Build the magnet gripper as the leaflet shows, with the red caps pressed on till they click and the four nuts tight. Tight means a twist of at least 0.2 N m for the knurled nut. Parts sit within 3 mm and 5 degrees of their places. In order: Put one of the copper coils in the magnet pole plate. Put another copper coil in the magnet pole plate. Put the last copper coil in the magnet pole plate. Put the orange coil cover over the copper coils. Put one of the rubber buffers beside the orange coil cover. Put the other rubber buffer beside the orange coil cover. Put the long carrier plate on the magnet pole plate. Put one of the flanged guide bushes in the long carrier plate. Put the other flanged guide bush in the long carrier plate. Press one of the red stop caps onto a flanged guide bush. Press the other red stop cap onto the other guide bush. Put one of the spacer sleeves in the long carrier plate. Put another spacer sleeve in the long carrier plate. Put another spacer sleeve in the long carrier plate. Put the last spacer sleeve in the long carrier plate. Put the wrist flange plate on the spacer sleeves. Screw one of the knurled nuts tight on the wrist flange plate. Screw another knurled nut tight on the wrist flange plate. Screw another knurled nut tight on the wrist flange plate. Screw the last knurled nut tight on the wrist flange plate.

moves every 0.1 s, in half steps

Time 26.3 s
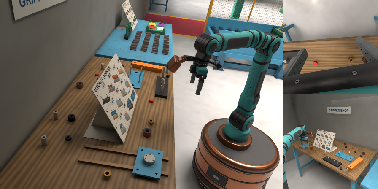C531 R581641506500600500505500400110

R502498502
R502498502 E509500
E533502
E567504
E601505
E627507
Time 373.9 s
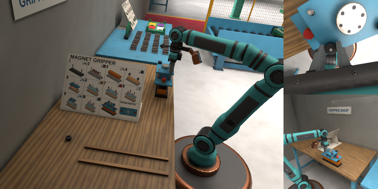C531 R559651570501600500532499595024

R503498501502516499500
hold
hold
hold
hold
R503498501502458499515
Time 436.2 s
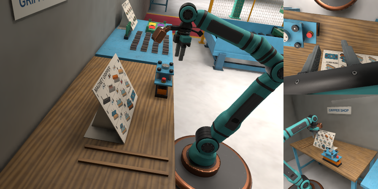C531 R559614535500600500525500403046

done
